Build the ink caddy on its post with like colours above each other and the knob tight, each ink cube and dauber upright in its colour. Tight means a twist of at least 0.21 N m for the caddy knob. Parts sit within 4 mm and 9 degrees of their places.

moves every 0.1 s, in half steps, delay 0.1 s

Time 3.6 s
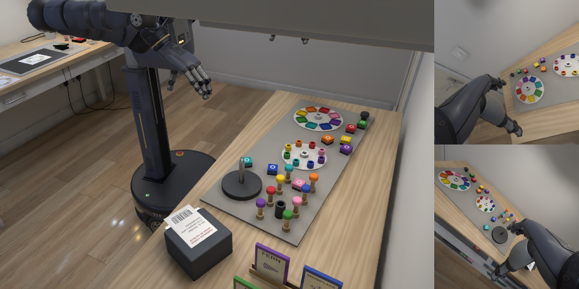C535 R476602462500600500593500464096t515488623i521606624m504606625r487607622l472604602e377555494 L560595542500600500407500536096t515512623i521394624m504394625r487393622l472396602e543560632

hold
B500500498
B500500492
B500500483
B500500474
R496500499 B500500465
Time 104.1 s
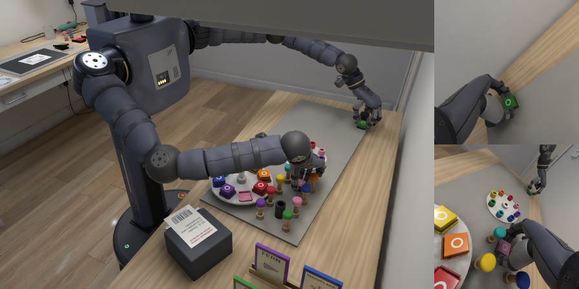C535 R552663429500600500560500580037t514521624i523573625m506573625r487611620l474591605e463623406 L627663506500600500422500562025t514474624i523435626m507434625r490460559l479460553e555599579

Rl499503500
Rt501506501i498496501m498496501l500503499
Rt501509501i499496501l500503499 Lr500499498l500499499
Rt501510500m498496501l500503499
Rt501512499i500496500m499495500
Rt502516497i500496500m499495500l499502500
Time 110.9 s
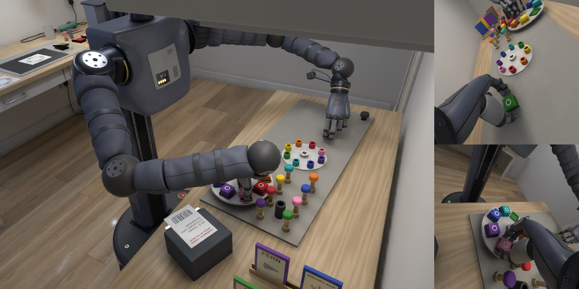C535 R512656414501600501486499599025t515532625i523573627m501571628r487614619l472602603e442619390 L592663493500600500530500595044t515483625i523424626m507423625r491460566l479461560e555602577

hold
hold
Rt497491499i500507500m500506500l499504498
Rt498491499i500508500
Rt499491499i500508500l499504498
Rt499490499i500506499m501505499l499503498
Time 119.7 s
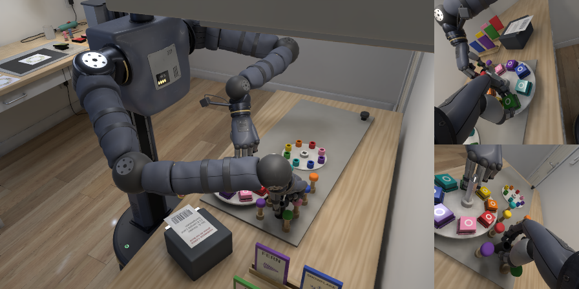C535 R534658402500600500553500585021t515528624i524565625m506564626r490540566l479539560e447619393 L510657448500600501489499599024t514474624i524434625m506434625r490457556l478459551e557604536

Rt501517495i499494498m500495497r500500497l501500497
Rt501514496
Ri499493498r500500497l501501497
Rr500500497 Lt502484496i499508498m500507498
Rl500500498 Lt501495499i500503499m500502499
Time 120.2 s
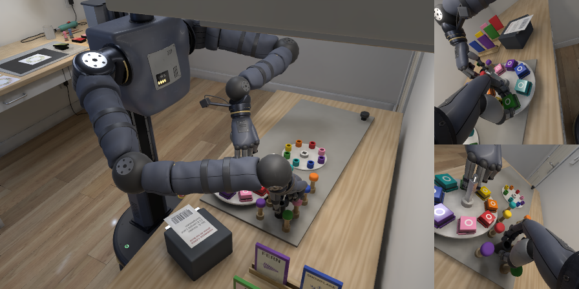C535 R534658402500600500553500585019t515530624i524565625m506564625r490540562l479540556e447619393 L510657448500600501489499599025t514474624i524434625m506434625r490457556l478459551e557604536

Rr500500497l500500498 Lt500501500i500499500m500499500
Lt500502500i500498500m500498500
Rr500501497l500501498 Lt500503500i500497500m500497500
Lt500504500i500496500m500496500
Lt500504500i500494500m500495500r500500503l500501502
Rr500501498l500501498 Li500496500m500497500r500501504l501502505
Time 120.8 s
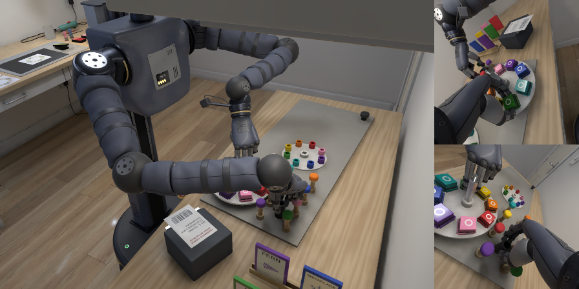C535 R534658402500600500553500585019t515530624i524565625m506564625r490541558l478541553e447619393 L510657448500600501489499599034t514478625i524430626m506429625r490457556l478459551e557604536

Lr500502507l500501504
Lt501500500r500501504
Rr499502499 Lr500500503l500500502
Lr500500502
hold
Lr500500502l500500502
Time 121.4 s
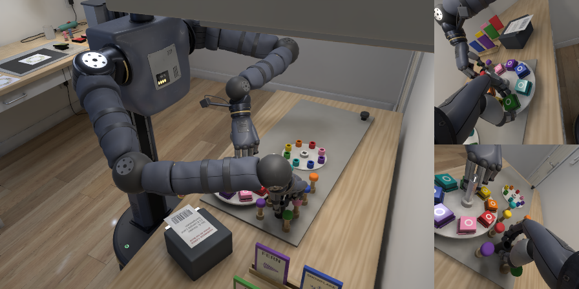C535 R534658402500600500553500585019t515530624i524565625m506564625r490543556l478542551e447619393 L510657448500600501489499599038t515480625i524427626m506427625r490459565l478460558e557604536

Lr500500502
hold
L500494502r500501501l501500501
L500484502
L501470504l501501501
R500498500 L501458506
R500494500 L509450512500494500500
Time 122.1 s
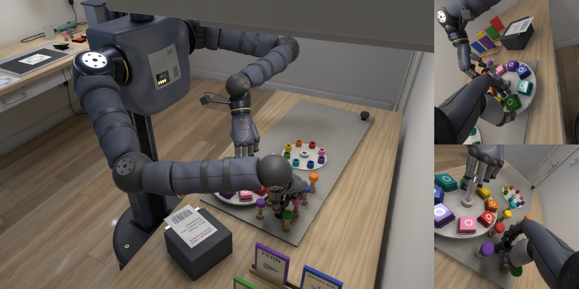C535 R534658402500600500553500585019t515530624i524565625m506564625r490543556l478542551e447619393 L510653448500600501489499599038t515480625i524427626m506427625r490460566l479461560e557601537

R500486500 L521450520500486500500e508466519
R498470500e498484492 L539466528500478500500e508474535
R498458500e498476490 L555484535500470500500e507488548
R500448500 L564492537500466500500e506494552
R502448502 L566492536500466500500e503494549
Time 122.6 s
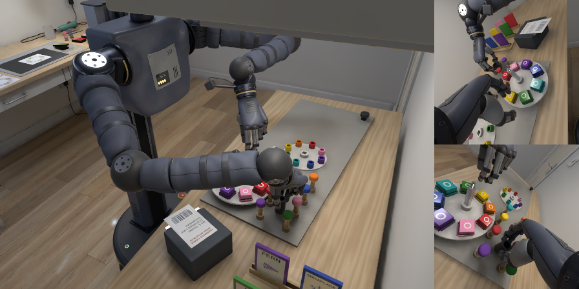C535 R534652402500600500553500585019t515530624i524565625m506564625r490543556l478542551e447614391 L520644455500600500470500595038t515480625i524427626m506427625r490460566l479461560e559596547

R503446497 L567494532500466500500e502494545
R500448498 L566500530500466500500
R496446501 L569506525500466500500
R495446507500502500500 L573508522500466500500
R487450515500504500500 L577512515500466500500
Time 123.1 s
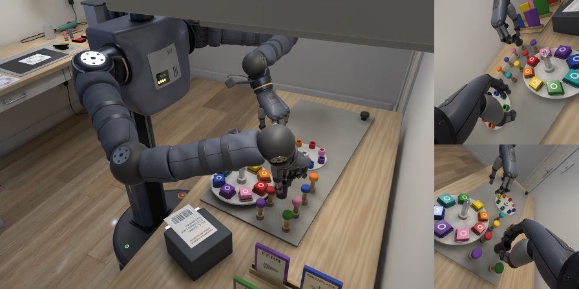C535 R534637402500600500553500585019t515530624i524565625m506564625r490543556l478542551e449608390 L538644463500600500442500582038t515480625i524427626m506427625r490460566l479461560e559596557

R481454525500506500500 L578514509500466500500
R471464535500510502500 L577518505500466498500
R465478545502512502500 L573522504500466498500e500504498
R460490550502512500500 L564530504502470500500
R459494553500512500500t501514496i499492498m500493497 L554536502502476500500
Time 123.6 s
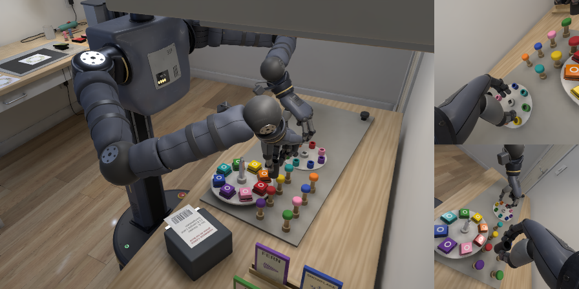C535 R527628411500600500560500580019t515530624i524565625m506564625r490543556l478542551e441609386 L558649465500600500420500560038t515480625i524427626m506427625r490460566l479461560e559598559

R457496553500512500500t501516496i499491498m500492497 L533544501500486498500
R457496553502512500500t502518494i499490497m499491496 L515544501
R459498553502512500500 L504538501
R460498550500512502500e471500490 L502534502
R463504545500510502500i498490497m500492497 L500526500500500500500
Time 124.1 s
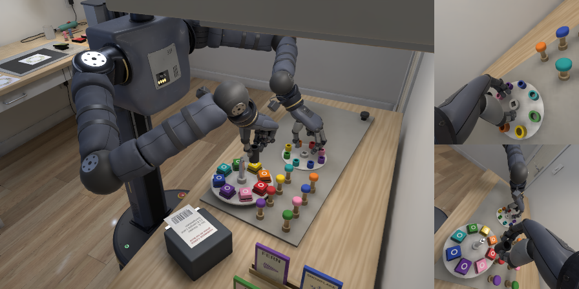C535 R516627425500600500569500573018t515531624i524564625m506563624r490543556l478542551e432611384 L565659465500600500415500552038t515480625i524427626m506427625r490460566l479461560e558604558

R469508536500508500500t501515496i498491498m500493498 L500520500
R483514522t501517495i498490497m500493497
R494514508t501512497i499492498m500495498
R498510502i499493498
L500500500
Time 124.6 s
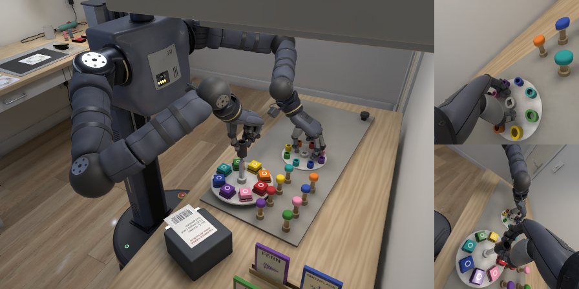C535 R511630432500600500572500569019t515530624i524564625m506563625r490543556l478542551e429612384 L565663465500600500415500552038t515480625i524427626m506427625r490460566l479461560e558605558

hold
hold
R502500500 L498502498
R502502500502500502500 L496506499
R502508498 L496508499
R500510498502502502500 L496508499
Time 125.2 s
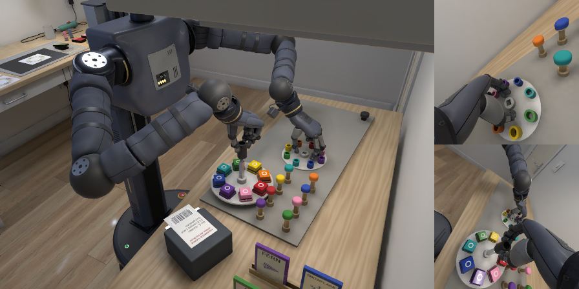C535 R511631432499600501572500569019t515530624i523564625m506563625r490543556l478542551e429613384 L564663465500600500415500552037t514479624i524427626m506427625r490460566l479461560e558605558

R499512496503502503500
R500512498505500503500
R502510498 L498510500i499500500
R504506499 Lt502501500
hold
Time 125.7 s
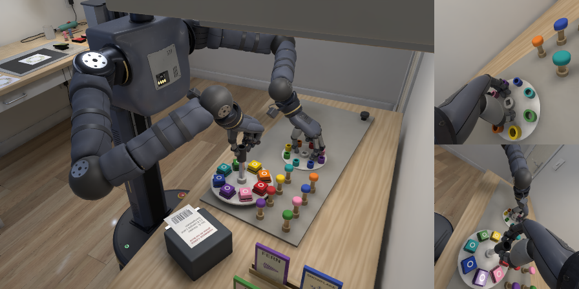C535 R511633431498600503572499569019t515530624i523564625m506563625r490543556l478542551e428614384 L564663465500600500415500552037t513479624i523427626m506427625r490460566l479461560e558605557

Lt503501500
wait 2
R502502498 L498504502t503501500e502494498
R502504498502500502500 L498498502t503501501
R502504498 L500488500i501500499
R500502500 L502478500500502500500t499500500
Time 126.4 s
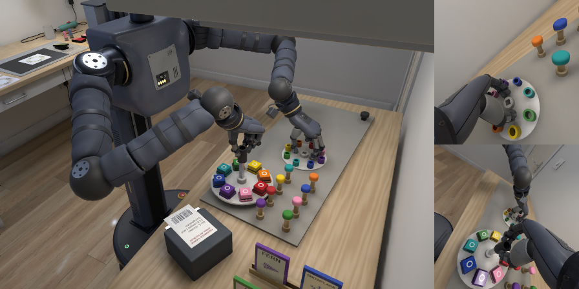C535 R511634431497600504572499569019t515530624i523564625m506563625r490543556l478542551e428615384 L564663465500600500415500552039t517480624i523427626m506427625r490460566l479461560e558604557

R498504500 L500476500500506500500i501500500
R500506498 L500482500500510500500i500500501
R502506498 L500486500500510500500
R502504498 L500488502500510500500
R500506500 L502488502500510500500
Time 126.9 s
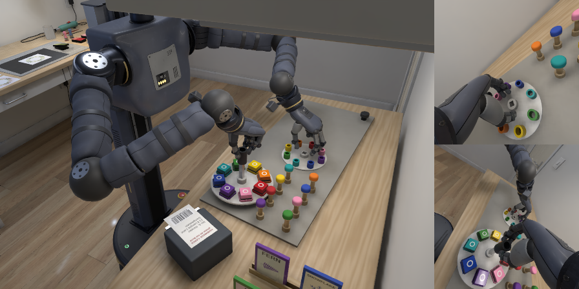C535 R511635431497600504572499569019t515530624i523564625m506563625r490543556l478542551e428615384 L564658465500600500419500558038t516480624i524427626m506427625r490460566l479461560e559602559

L502488502500510500500
L500490500
R500502498 L500494500500504500500
L500496500
L500498500
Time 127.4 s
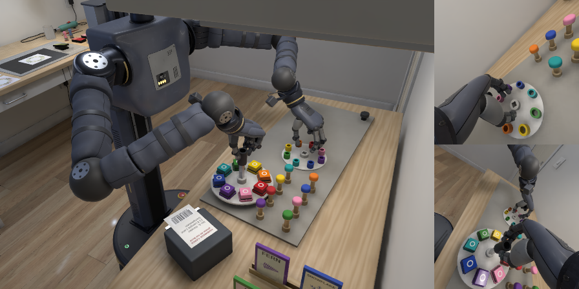C535 R511636431497600504572499569019t515530624i524564625m506563625r490543556l478542551e427616384 L564656465500600500422500563038t516480624i524427626m506427625r490460566l479461560e559600561

hold
hold
R498502502
R497502503
R497504503
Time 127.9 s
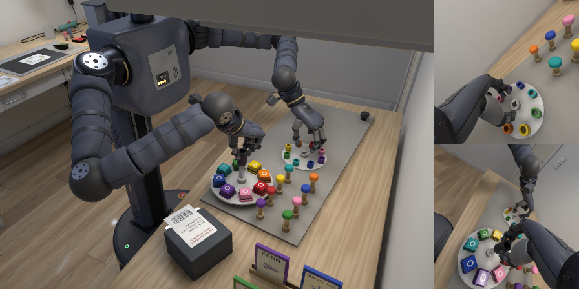C535 R511636431497600504572499569019t515530624i523564625m506563625r490543556l478542551e427616384 L564656465500600500422500563038t516480624i524427626m506427625r490460566l479461560e559600561

R498506500
R500512500
R500516500
R498520502
R498524502
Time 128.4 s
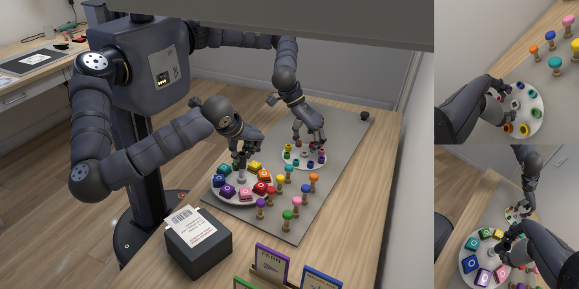C535 R511640431497600504572499569019t515530624i523564625m506563625r490543556l478542551e426617385 L564656465500600500422500563038t516480624i524427626m506427625r490460566l479461560e559600561

R500524500
R500524500
R500524500
R500524500
R500522500
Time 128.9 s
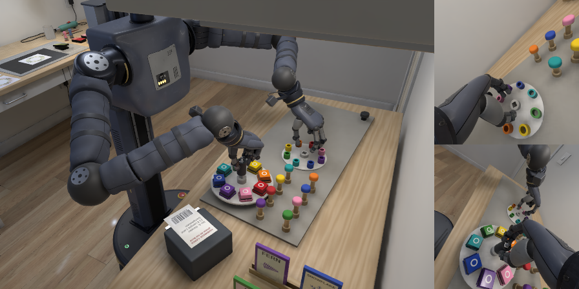C535 R511646431497600504572499569019t515530624i523564625m506563625r490543556l478542551e425620386 L564656465500600500422500563038t516480624i524427626m506427625r490460566l479461560e559600561

R500518500
R498512500
R498506500
Rt500512497i499492498m500496499
Rt500513496i499491497
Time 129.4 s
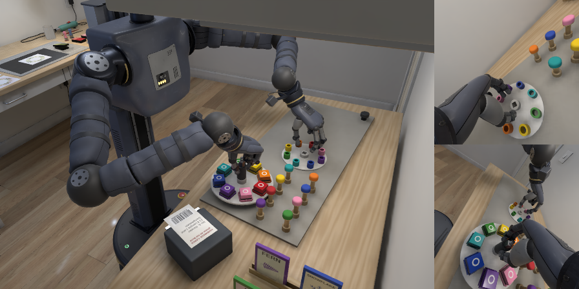C535 R510649431497600504572499569019t515530624i524564625m506563625r490543556l478542551e424621386 L564655465500600500422500563038t516480624i524427626m506427625r490460566l479461560e559600561

Rt501516495m500495498
Rt501518495i499490497m500493498
Rt501515496i499491497m500494498
Lt499506501i500491499m500496500r500500501
Ri498491497 Lt498524501i499473497m500482500r500499513l500501505
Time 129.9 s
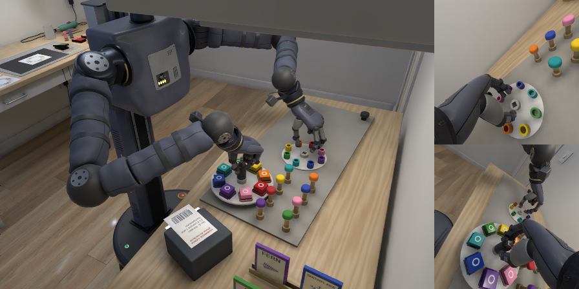C535 R510649431497600504572499569018t514530624i524564625m506563625r490543556l478542551e424621386 L564656465500600500422500563041t515481625i524425626m506426625r490460566l479461560e559600561

Rt502515495 Lt500543492i498455488m499462494r497475542l499494528
Lt500545483i497457484m498456488r495434545l494460544
Lt500532482m498463485r496412521l489421524
Li499486491r500434496l491421494
Lt500506494m499490493r502470489
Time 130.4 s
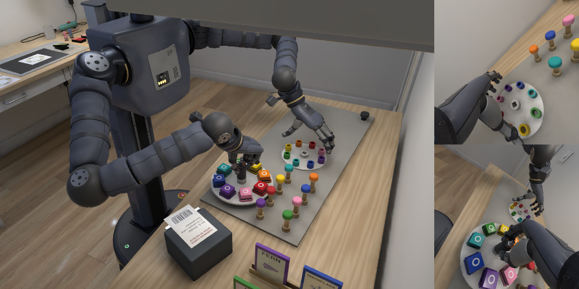C535 R510649431497600504572499569018t514530624i524564625m506563625r490543556l478542551e424621386 L564656465500600500422500563096t514534609i521373609m505373611r486378610l469390598e559601561

Lr502492495l500485486
Rt502512497i499492498m500496499 Lt494499501i502503503m500502503r498502503l494499498
Lt492490508i502503503m500502503r497502503l495500500
Lt495484511i502503503m500502504r498503503l495503503
Rt502514496i498491497m500495498 Lt496490507i500503503m500503503r499501502
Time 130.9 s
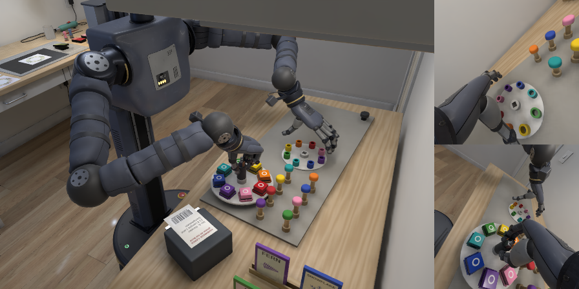C535 R510649431497600504572499569019t514530624i524564625m506564625r490543556l478542551e424621386 L564656465500600500422500563096t508528613i523373610m504372612r485373608l464377586e559600561

Rt503516495i498490496m500494497 Lt496488507m500503504
Rt503518494i498489496m500493497 Lt496490505i500503503r500500501
Rt502512497i499492498m500496499 Lt494488504i500503502m500503503r500498500
Lt495488503i500503503m500503503
Rt502513497 Lt496490502i500503503m500503503r500498499
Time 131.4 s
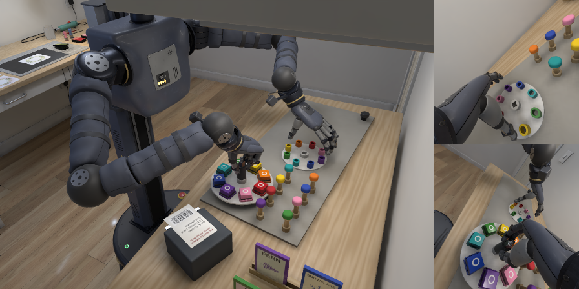C535 R510649431497600504572499569019t515530624i523564625m506564625r490543556l478542551e424621386 L564656465500600500422500563096t501510622i523377614m504377617r484372609l463379588e559600561

Rt502515496i499490497m500494498 Lt499494501i500503502m500503503r500497499
Rt502517495i499489497m500493498 Lt500496500i500503502m500503503
Rt502518494i498489496m500493497 Li500503502m500503503r500498499
Lt500500499i500503502m500503503r500497498
Rt502514496i498492497m500495498 Lt501502500i500503502
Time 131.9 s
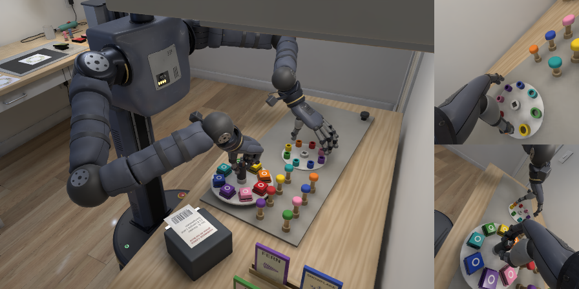C535 R510649431497600504572499569018t515531624i523564625m506563625r490543556l478542551e424621386 L564656465500600500422500563096t500503622i523382618m504381622r484368608l463379588e559600561

Rt501505499i500497500m500498500 Lt502503500i499503502m500500501
Rt500499500i501501500m500501500 Li499503502m500498500r500498499
Rt500498500i501502500m500502500 Lt499500500i500501501
Rt500497500i500503500m500503500 Li500499499m500499500r500498499
Rt500496500i500504500m500504500 Li500497498r499498499
